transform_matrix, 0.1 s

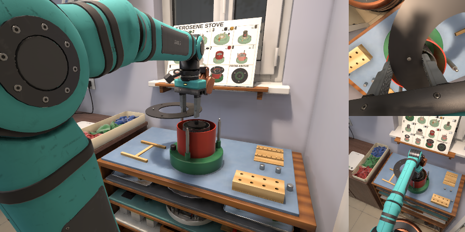R 481 126 239, 0 0 -100, 11 99 0, 53. Camera -87 -268 449, 73 61 -31, 63 -78 -3
matrix: -0.994 0.114 0.001 0.481 0.114 0.994 -0.002 0.126 -0.001 -0.002 -1.000 0.239; gripper: 0.053

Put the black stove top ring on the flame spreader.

matrix: -0.994 0.114 0.000 0.510 0.114 0.994 -0.002 0.072 0.000 -0.002 -1.000 0.232; gripper: 0.041
